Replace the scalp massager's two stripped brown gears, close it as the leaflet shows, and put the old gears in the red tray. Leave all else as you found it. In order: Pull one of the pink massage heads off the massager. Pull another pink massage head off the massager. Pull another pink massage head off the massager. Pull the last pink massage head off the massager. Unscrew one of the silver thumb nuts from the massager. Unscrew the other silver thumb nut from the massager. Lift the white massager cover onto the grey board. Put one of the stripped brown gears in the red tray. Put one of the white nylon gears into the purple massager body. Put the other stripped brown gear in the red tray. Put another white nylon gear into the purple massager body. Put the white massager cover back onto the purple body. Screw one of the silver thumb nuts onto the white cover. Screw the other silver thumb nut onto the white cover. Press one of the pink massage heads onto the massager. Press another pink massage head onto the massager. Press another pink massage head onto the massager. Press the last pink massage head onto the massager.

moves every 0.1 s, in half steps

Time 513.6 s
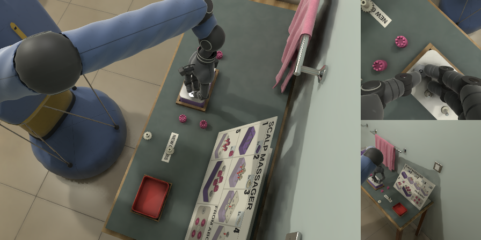C568 R503756382482597485463507593007t500489673i515514675m485523677e432631335

Rt500503499
hold
Rt500502499i500489495m500502501
Rt500501499i500496498m500501500
R496502501t500499500i500501500
R496502499500500498500t500498500i500502500m500503500
R496500499503500495500t500496500i500504500m500504500
R493500497506502490500t500495501i500505501m500506501
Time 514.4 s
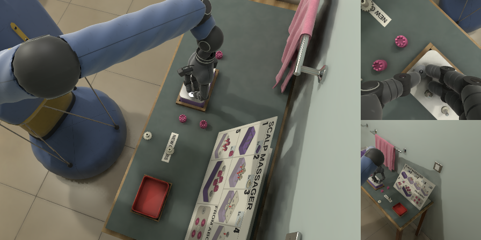C568 R503756381484598487463506593011t500487672i515517675m485524676e432631333

R490498494509502486500t500485503i500508502m500510502
R490496494513500483500t500482504i500508502m500512502
R490494494515500482500t500482503m500511502
R491494496515500484500t500494501i500504501m500508501
R491496496512500487500t500501501i500503501m500499501
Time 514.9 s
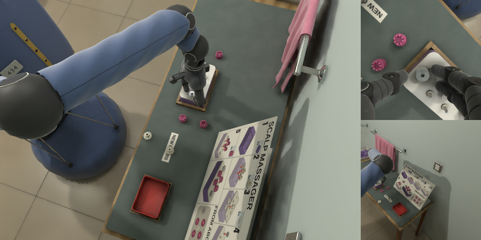C568 R501756380498600498464501593041t500468676i515526678m485537678e426631313

Rt500504500m500493500
R498502502m500492500
R501504504502500500500m500493500
hold
hold
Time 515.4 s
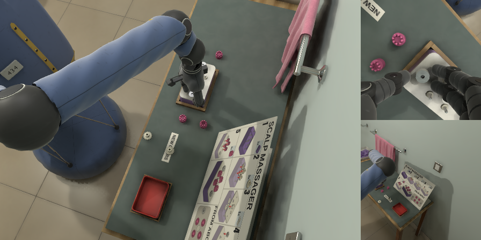C568 R501756380500600500464500593034t500471677i515527678m485528679e424632308

hold
R498498502
hold
Rt500504500i500496500m500495500
R498500502t500505500i500495500m500494500
R497502505t500505500i500495500m500494500
Rt500505500i500495500m500494499
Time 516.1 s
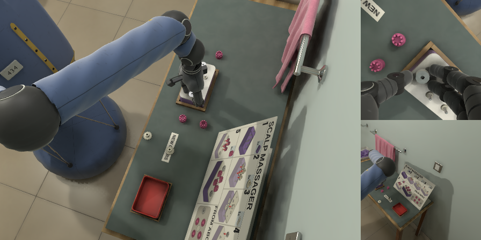C568 R500757380500600500464500593025t500475676i515523678m485522678e424632308

Rt500505500i500495500m500494500
Rt500505500i500495500m500495500
Rt500499500i500495500m500495500
Rt500499500i500495500m500494500
Rt500504499i500499499m500498499
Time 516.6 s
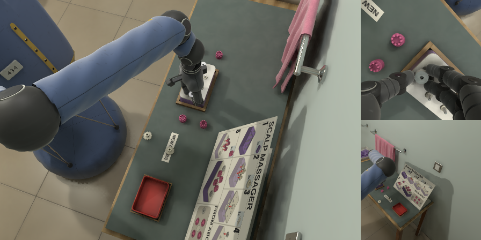C568 R500757380500600500464500593017t500477677i515517678m485516679e424632308

R500500500498498500500t500510497i500496498m500496498
R500500500498492500500t500515495i500493497m500493497e502494510
R500498502500484500500t500515494i500490496m500490496
R501498504500478500500t500515494
R499498504500472500500i500493497m500492497
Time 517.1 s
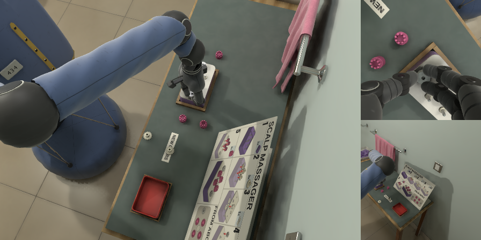C568 R501757379500600500455500589005t500484675i515512676m485511676e424630310

R499498506500468500500i500494498
R499498506500464500500t500510496
R499496504500462500500
R499496504500460500500i500494498e495486515
R497496507500460500500t500509497
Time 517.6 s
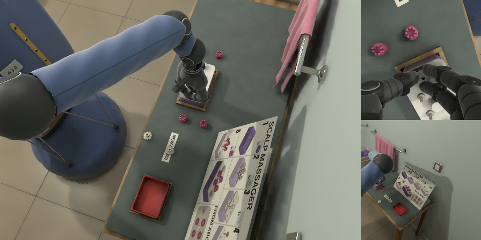C568 R501757380500600500429500570002t500486675i515512676m485508675e423627313

R497496505500462500500
R499498504500462500500t500510496i500494498m500497499
R499498504500462500500
R499498504500462500500
R498498502500464500500i500493498m500496499e497488513
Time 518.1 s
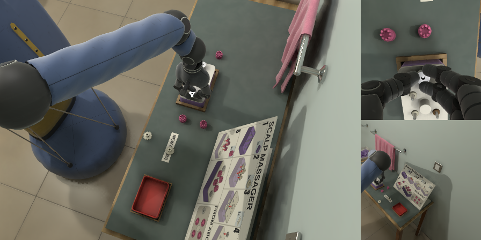C568 R501757380500600500411500545001t500486675i515511676m485508675e422624316

R497498503500478500500
R497498503500492500500
Rt500510496m500496498
R498498502
R498498502500498500500
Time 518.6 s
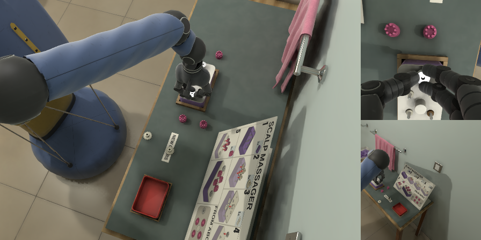C568 R501757380500600500405500532000t500486675i515511677m485507676e422622318

R498498502500488500500
R498496502500478500500
R498496502500470500500
R499498504500464500500
R499498504500462500500
